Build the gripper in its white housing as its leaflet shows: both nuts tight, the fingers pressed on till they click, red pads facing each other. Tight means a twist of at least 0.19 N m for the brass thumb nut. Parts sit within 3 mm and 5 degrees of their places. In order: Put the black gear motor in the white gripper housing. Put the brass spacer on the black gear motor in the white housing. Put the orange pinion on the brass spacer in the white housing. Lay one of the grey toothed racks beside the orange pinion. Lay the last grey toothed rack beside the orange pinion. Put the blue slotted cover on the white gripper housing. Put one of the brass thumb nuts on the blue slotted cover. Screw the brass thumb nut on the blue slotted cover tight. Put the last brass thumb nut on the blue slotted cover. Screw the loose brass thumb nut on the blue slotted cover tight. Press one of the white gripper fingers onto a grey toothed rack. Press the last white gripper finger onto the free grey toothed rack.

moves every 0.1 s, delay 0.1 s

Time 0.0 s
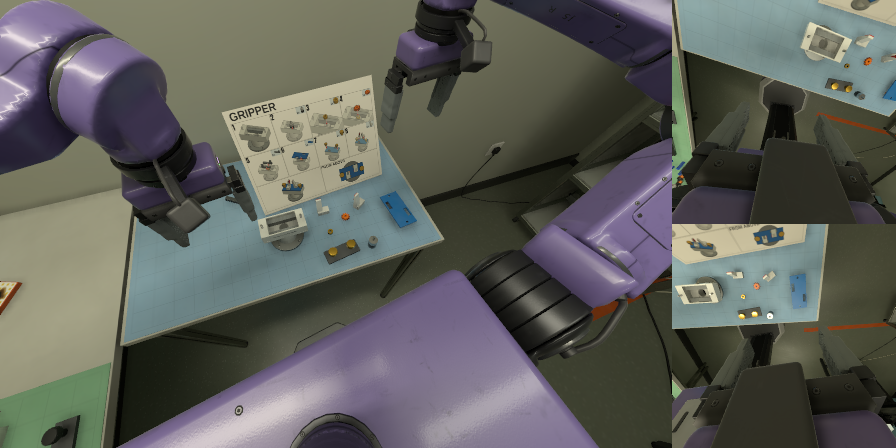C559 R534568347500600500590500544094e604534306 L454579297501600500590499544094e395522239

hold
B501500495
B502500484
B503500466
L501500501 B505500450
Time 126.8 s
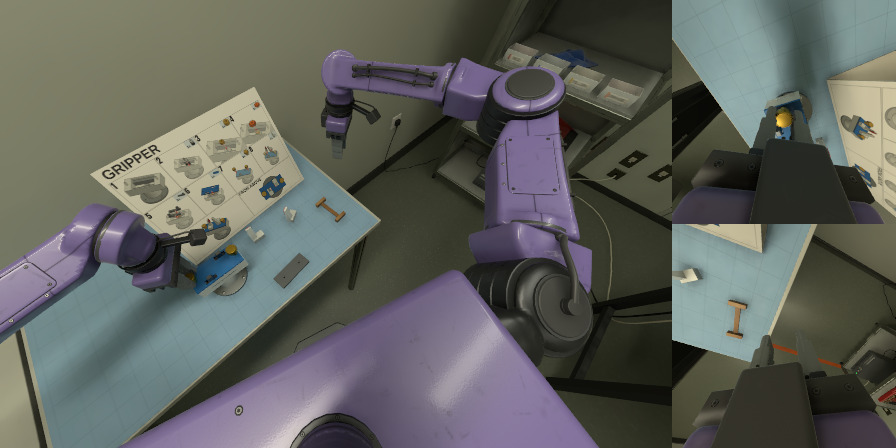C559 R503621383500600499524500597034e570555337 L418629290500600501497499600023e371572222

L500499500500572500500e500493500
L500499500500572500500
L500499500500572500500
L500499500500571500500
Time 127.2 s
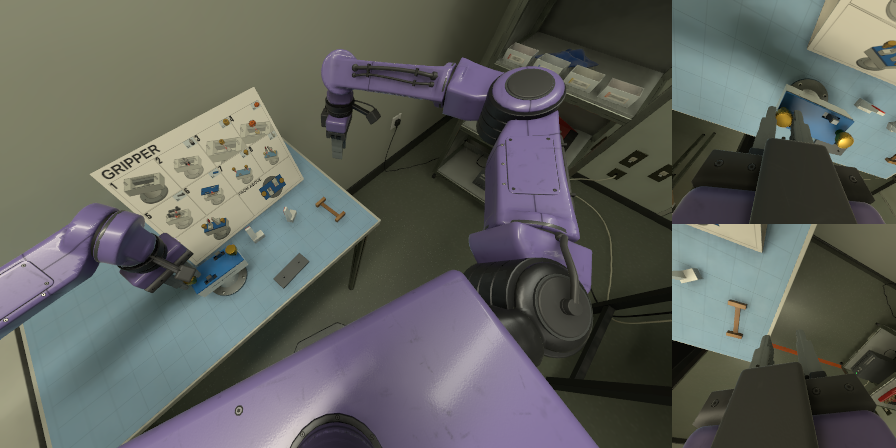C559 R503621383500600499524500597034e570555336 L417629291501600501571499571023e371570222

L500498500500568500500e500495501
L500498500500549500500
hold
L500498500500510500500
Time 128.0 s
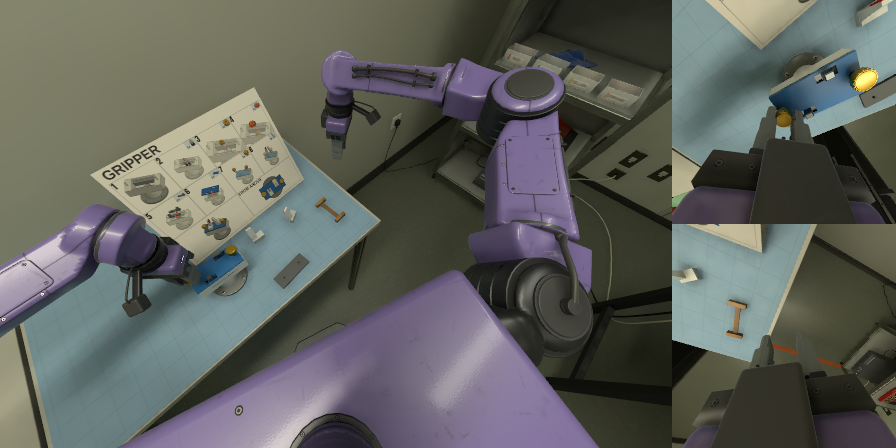C559 R503622383500600499524500597034e570555336 L416630291501600500600499504023e371569222

L500498500500500500510
hold
hold
L500501499500495500500
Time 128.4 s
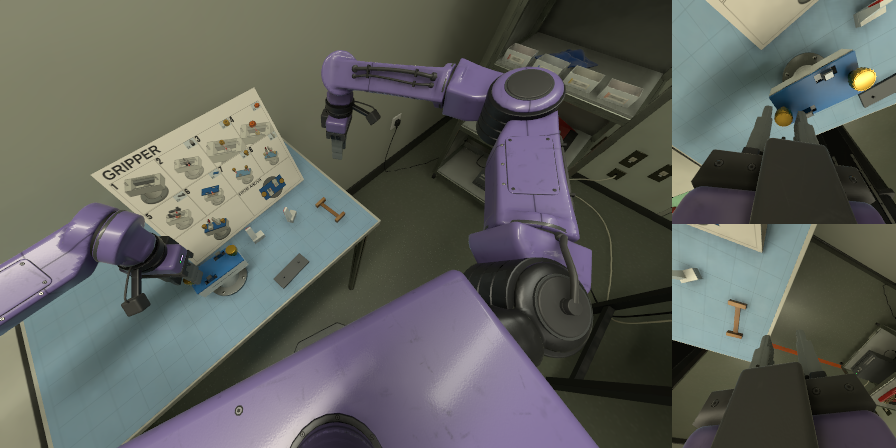C559 R503622383500600500524500597034e570555337 L416629292501600500600499504033e371568222

L500502499500488500500
L500502499500473500500
L501501500500456500500
L500500500500441500500
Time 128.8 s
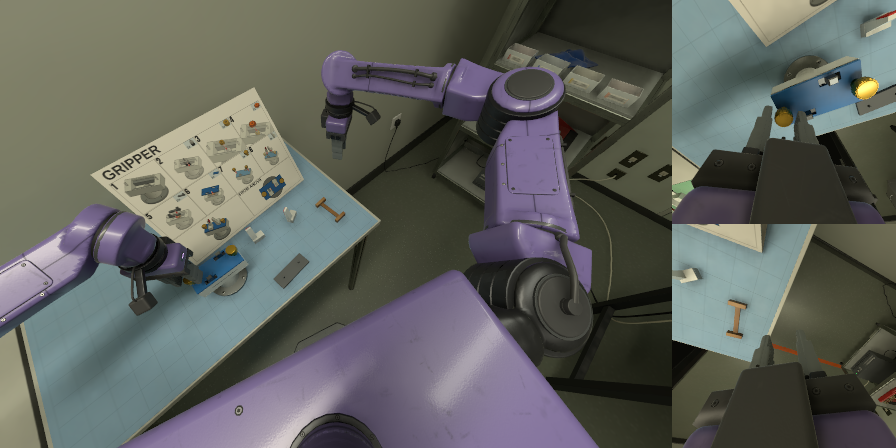C559 R503622383500600499524500597034e570555337 L416630291501600500596499528033e371569222

L500500501500433500500
L500500500500430500500e500508499
L501500500500429500500
L501499500500429500500
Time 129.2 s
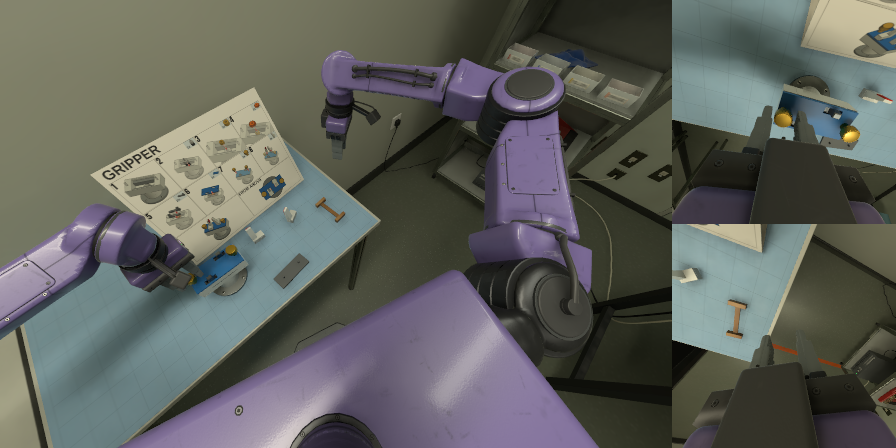C559 R503621383500600499524500597034e570555337 L417629291500600500550499587033e371571222

L500499500501429500500e500509498
L500500500501429500500
L500501499500429500500
L500501500500430500500e500510499
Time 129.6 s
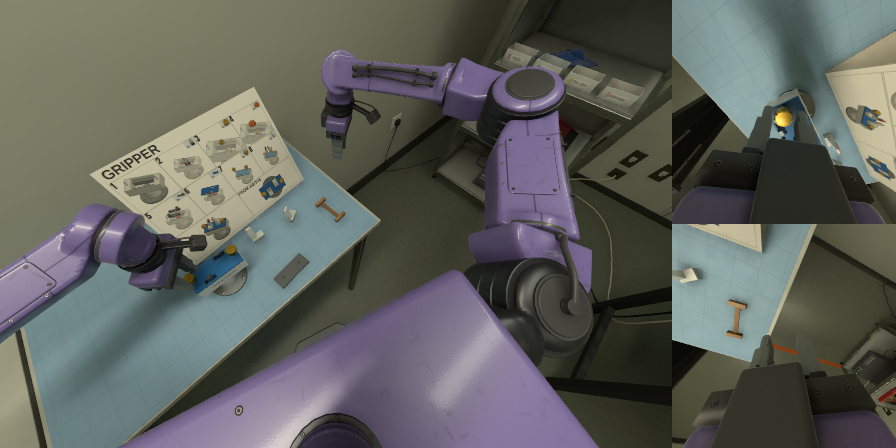C559 R503621383500600499524500597034e570555337 L418629291500600501472499596033e371574222

L500500500500430499500
L500500500501430500500
L500500500500429500500
L500500499500429500500e501511499
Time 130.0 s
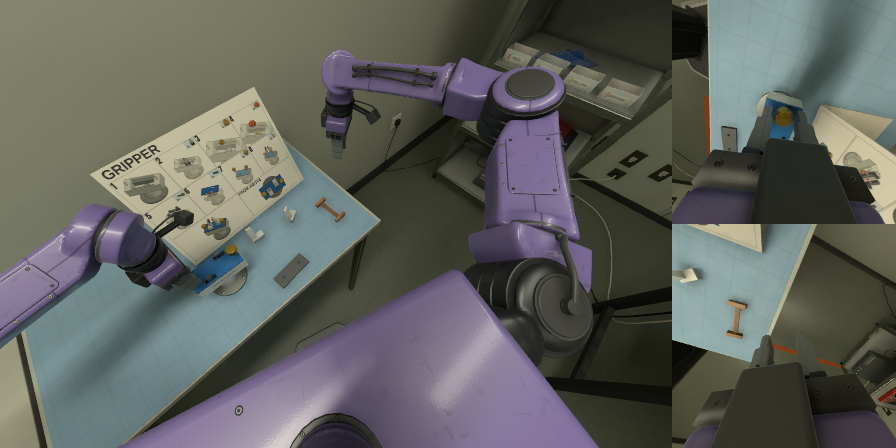C559 R503621383500600499524500597034e570555337 L418629291499600501412499547033e371576221

L500500500500429500500
L500500500500429500500
L500500500500430500500
L500499500500430500500e502512500
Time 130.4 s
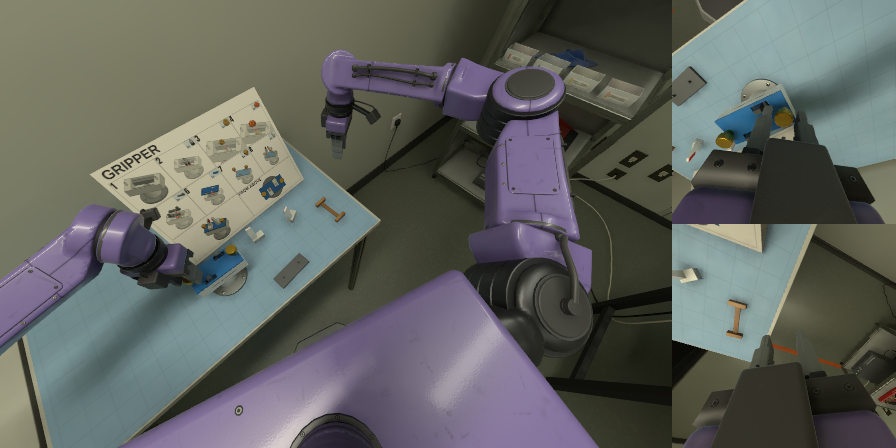C559 R503621383500600499524500597034e570555337 L418629292499600500405499470033e372580221

L501500500500430500500
L501500500500429500500
L500501500500429500500
L500501500500429500500e503514500
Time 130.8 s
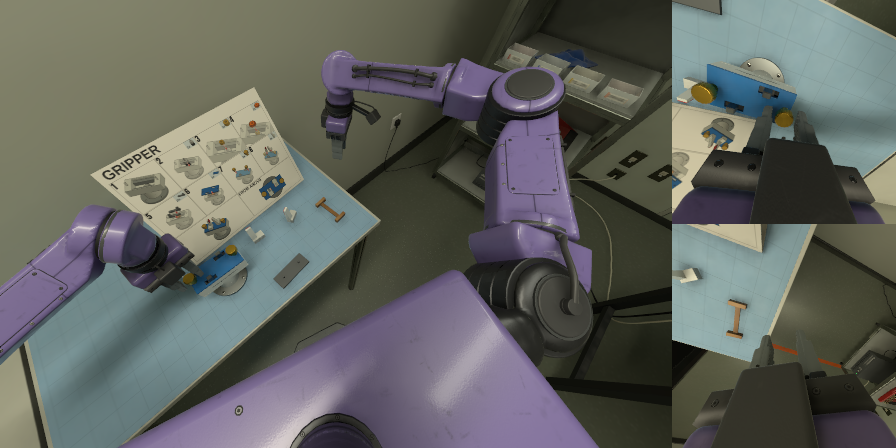C559 R503621383500600499524500597034e570555337 L418630292500600500455500411033e372584221

L500500500500429500500
L500500500500429500500
L500499500500430500500
L500500500500430500500e505517501
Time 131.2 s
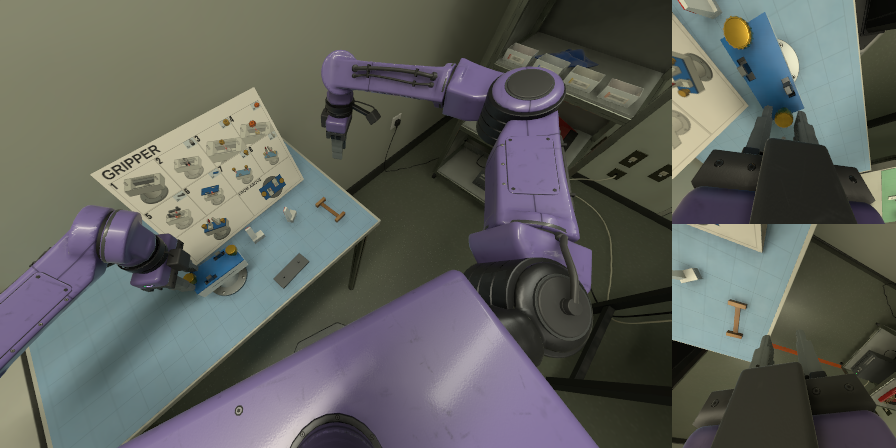C559 R503621383500600499524500597034e570555337 L417629292500600500533500406033e373588221

L500500500500430500500
L500500500500429500500
L500500500500429500500
L500500500500429500500
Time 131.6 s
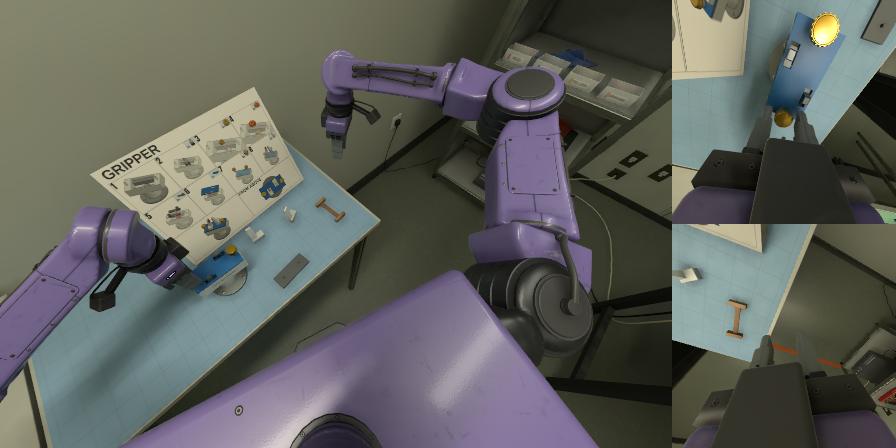C559 R503621383500600499524500597034e570555337 L417629292500600500591500458033e375594222

L500500499500430500500e510525501
L501500499500441499500
L501501499500462499500
hold
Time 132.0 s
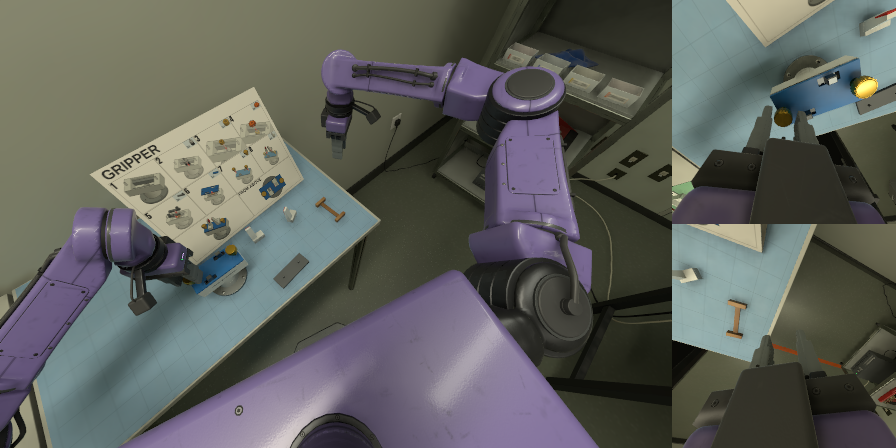C559 R503621383500600499524500597034e570555337 L417629291501600500597499525033e379602222

L500500500
hold
hold
L500500500500501500467
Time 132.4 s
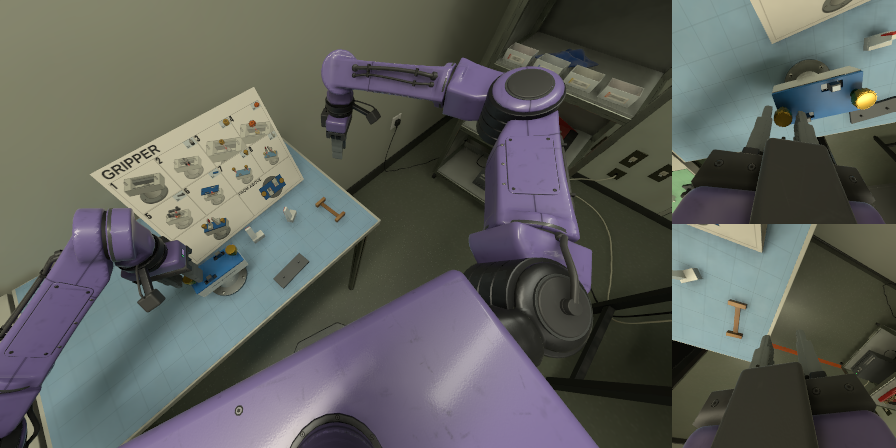C559 R503621383500600500524500597034e570555337 L417629291501600500596499529033e379603222

hold
hold
L501500500500500500500
L501500500500504500500
L500500500500523500500
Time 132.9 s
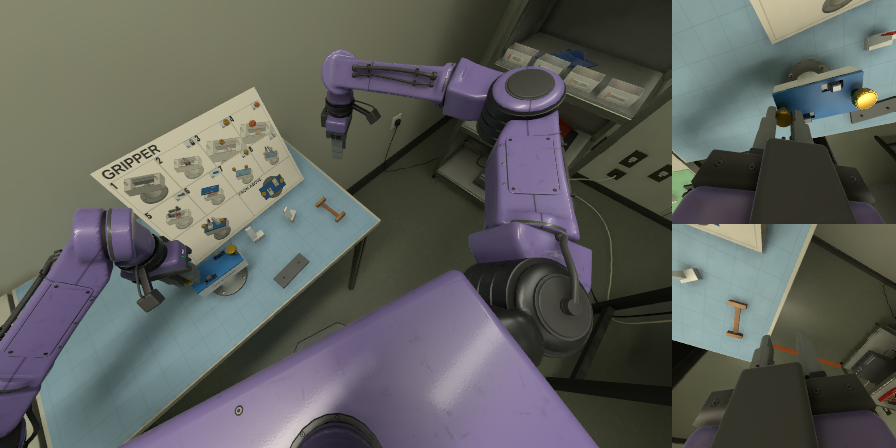C559 R503621383500600500524500597034e570555337 L417629291501600500596499529023e379603222

L500500500500545501500
L500500500500562501500
L500500500500569501500e489474499
L500500500500571501500e488469499
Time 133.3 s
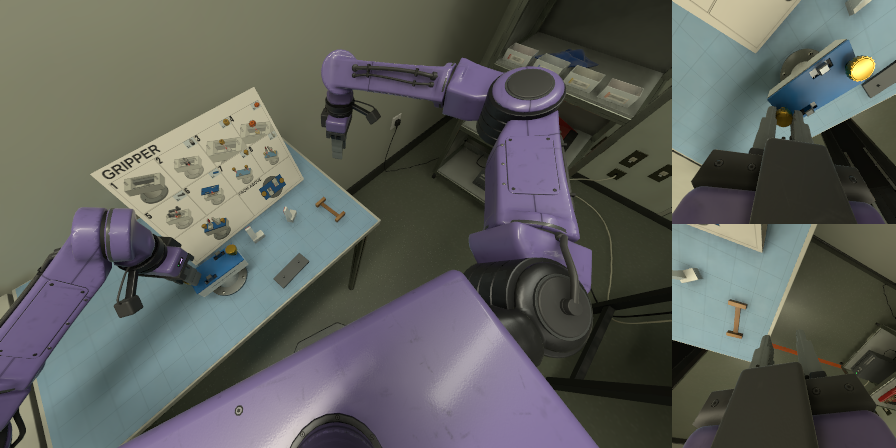C559 R503621383500600500524500597034e570555337 L417629292501600500596499472023e377598222

L500500500500571501500
L500500500500571501500
L500500500500571501500
L500500500500572501500
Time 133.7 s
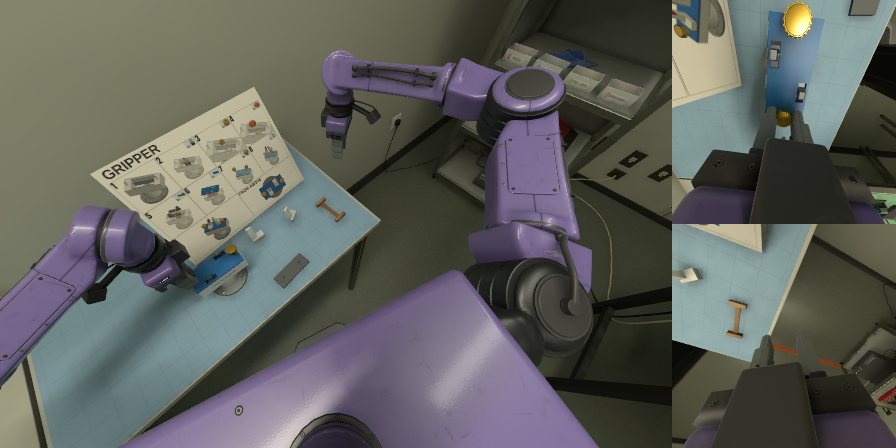C559 R503621383500600500524500597034e570555337 L417629292501600499546499411023e374589221

R500500500 L501500500500572501500
L501500500501572501500e497488499
L501500500501572500500
L501500500500572500500
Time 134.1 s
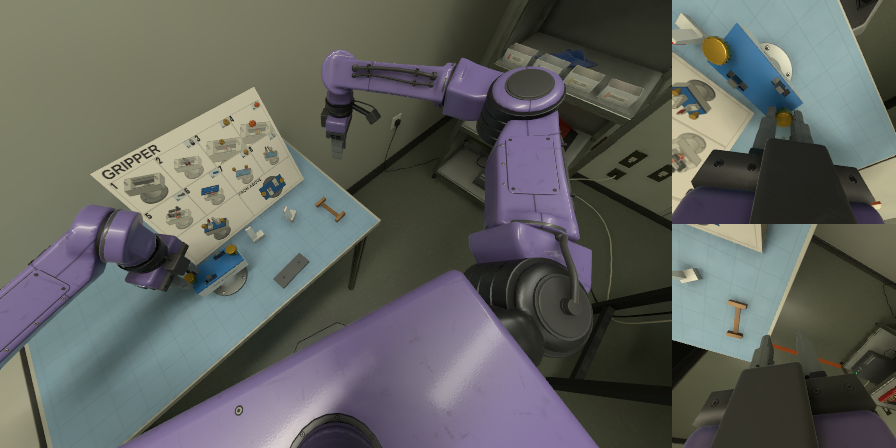C559 R503621383500600500524500597034e570555337 L418629292499600499467499406023e373584221

L501500500500572500500
L501499500500571500500
L501499500500571500500e498491499
L501499500500571500500
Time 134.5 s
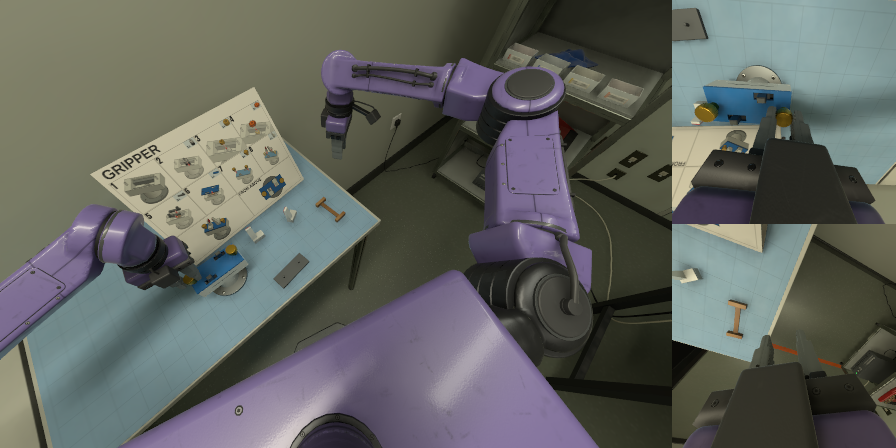C559 R503621383500600500524500597034e570555337 L419629292499600500409499458023e372580221

L501499500500572500500
L501499500500572500500
L501499500500572500500
L501499500500572500500e499492500
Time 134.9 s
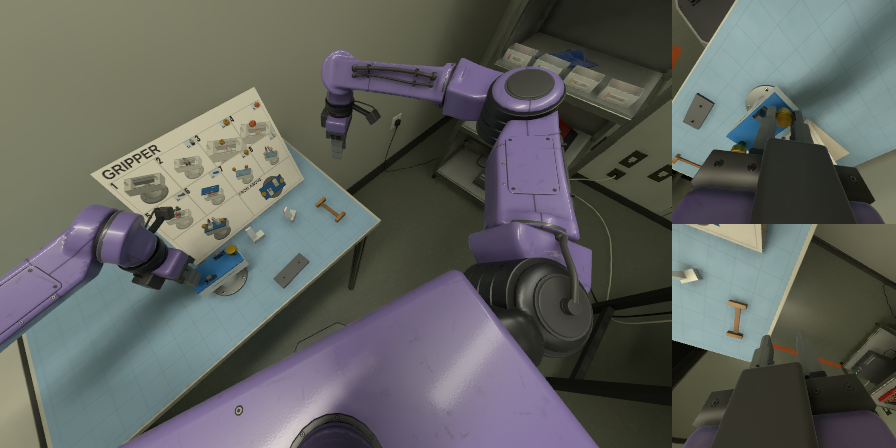C559 R503621383500600500524500597034e570555337 L419630291499600501407499537023e371577221

L501499500500572500500
L501499500500571500500
L501499500500571500500
L500499500500572500500
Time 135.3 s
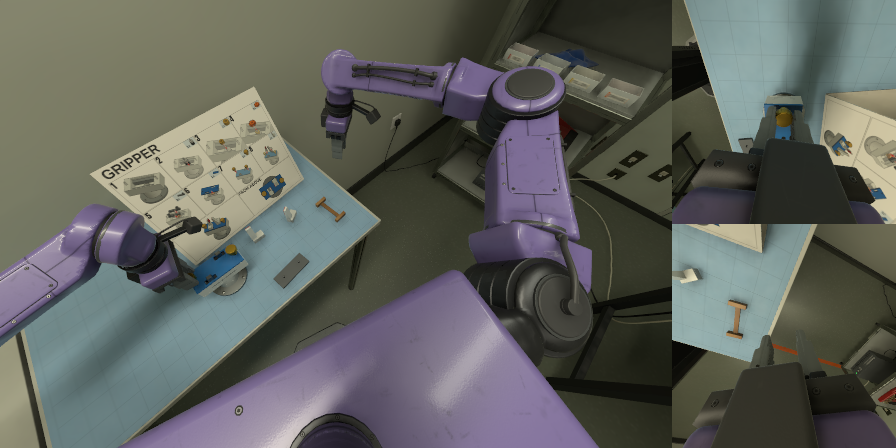C559 R503621383500600500524500597034e570555337 L418629290500600501463499593023e371574221

L500499500500572500500e500494500
L501498500500572500500
L501498500500571500500
L500498500500572500500
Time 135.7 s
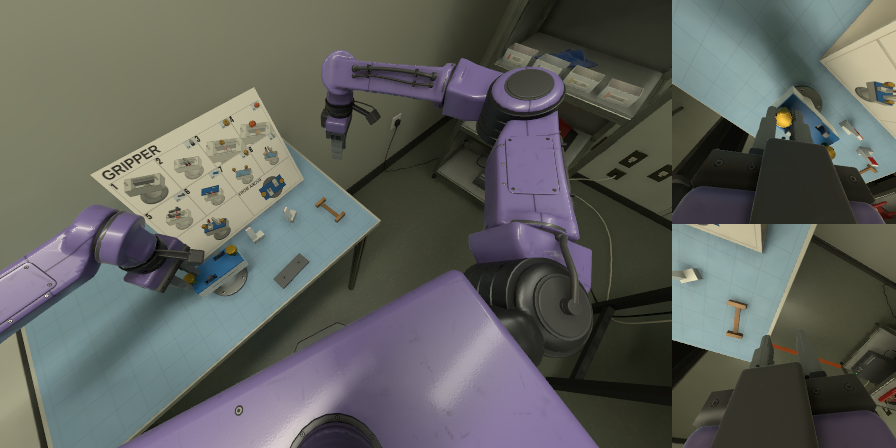C559 R503622383500600499524500597034e570555337 L417630290501600501542499591023e371572221

L500498500500572500500
L500499500500572500500e500492500
L501499500500568500500
L501499500500549500500
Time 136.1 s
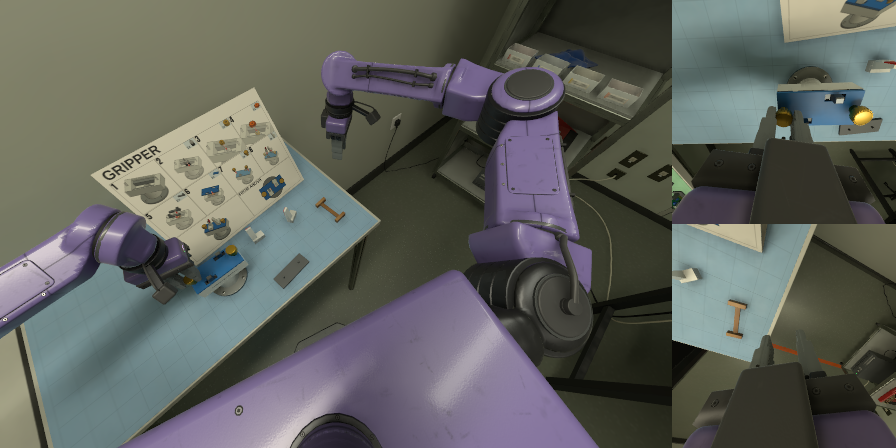C559 R503621383500600499524500597034e570555337 L417630291501600500594499533023e371568222

L501499500500527500500
hold
hold
hold
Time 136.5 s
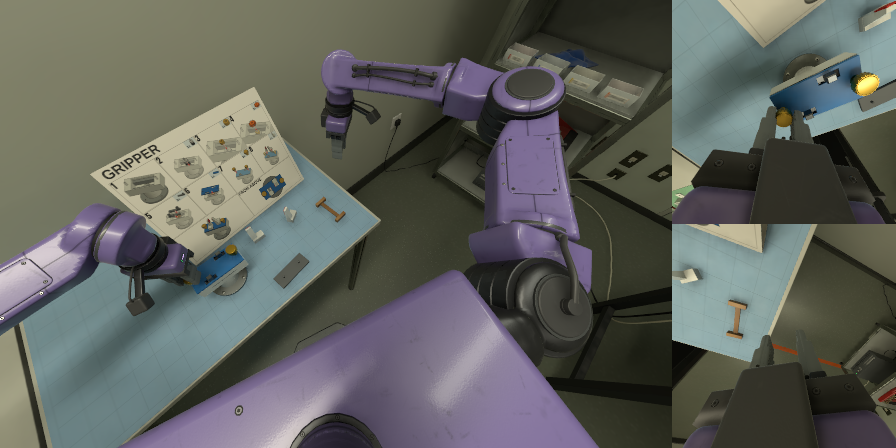C559 R503621383500600500524500597034e570555337 L417630291501600500600499509023e371568222

hold
L500498500501500500515
L500498500501500500509
L500499500
hold
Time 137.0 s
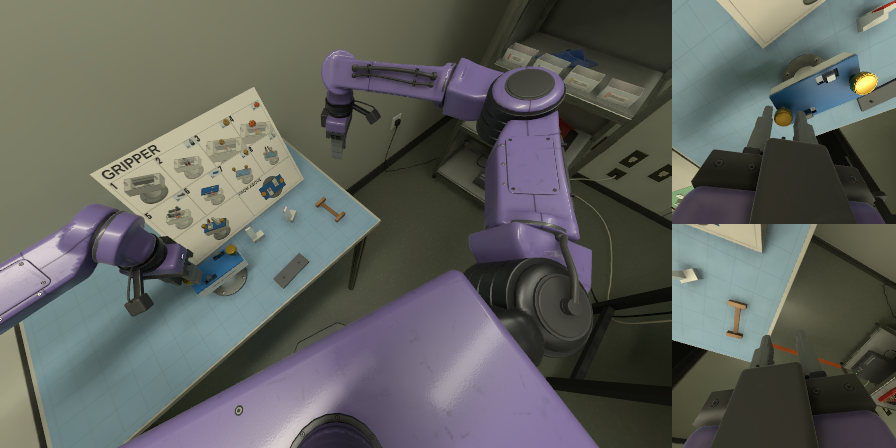C559 R503621383500600500524500597034e570555337 L416629291501600501600499509032e371567221

L500501500499496500500
L500501500499488500500
L500501500500473500500
L500501499500455500500e499507499
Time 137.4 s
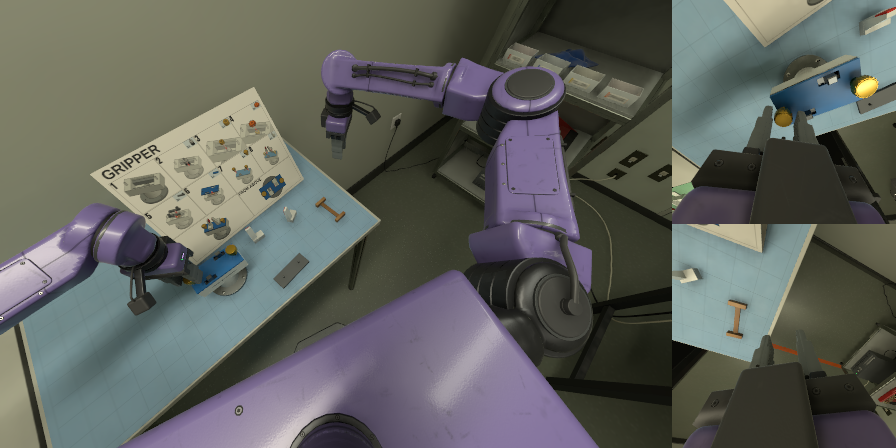C559 R503621383500600499524500597034e570555337 L417629291501600500598499520032e371568222

L500500499500441500500
L500500499500433500500
L500500499500430500500
L500500500500429500500e500511498
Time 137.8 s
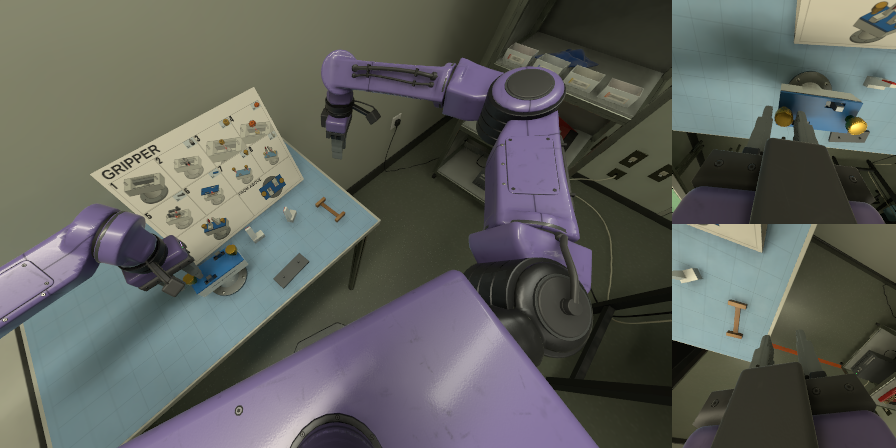C559 R503621383500600500524500597034e570555337 L417629291500600501562499578032e371570222

L500500499500429500500
L500499500500429500500
L500500500500430500500
L501500501501430500500
